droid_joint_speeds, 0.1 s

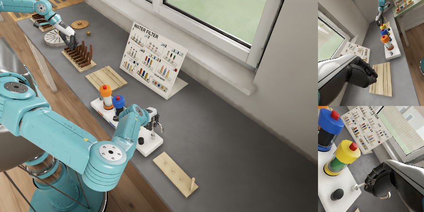R joints 62 71 -88 116 29 -38 48, 454 -307 134, 12 -8 -99, 92 38 8, 5, tips 16 36 124, 24 52 124, 6 60 125. L joints 77 83 -82 115 101 -49 -29, 404 317 248, -1 0 -100, -58 82 1, 0, tips 15 -43 123, 24 -50 125, 6 -51 124. Torso joints 379. Base. Camera 70 -820 948, 44 53 -73, 77 -64 0

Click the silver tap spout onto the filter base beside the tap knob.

[-0.01, 0.04, 0.01, 0.05, -0.04, 0.00, 0.03, 0.44, -0.003, -0.024, 0.001, -0.007, 0.032, -0.002, -0.001, 0.026, -0.008, 0.00, 0.04, 0.00, 0.06, -0.02, 0.01, 0.03, 1.00, 0.000, 0.000, 0.000, 0.000, 0.000, 0.000, 0.000, 0.000, 0.000, 0.000, 0.000, 0.000, 0.00]
